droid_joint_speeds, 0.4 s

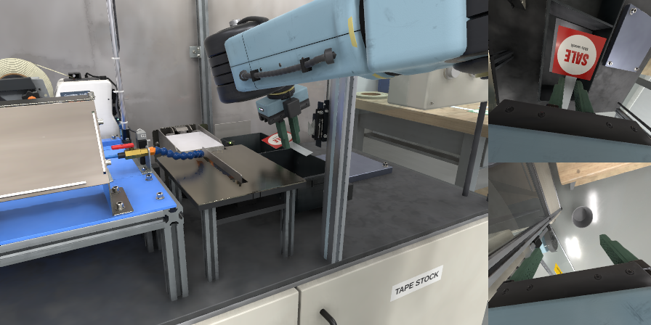R joints 2 95 16 94 96 -108 6, 331 -559 353, 0 0 -100, 0 -100 0, 110. L joints 78 10 -79 55 85 -76 43, 586 22 164, 7 -29 -95, 1 -96 29, 20. Torso joints 274. Camera -112 495 402, 85 -42 -33, -45 -89 -1

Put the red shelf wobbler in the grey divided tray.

[0.00, 0.00, 0.00, 0.00, 0.00, 0.00, 0.00, 0.00, -0.06, -0.02, -0.01, -0.04, -0.03, 0.06, -0.03, 0.84, 0.000]
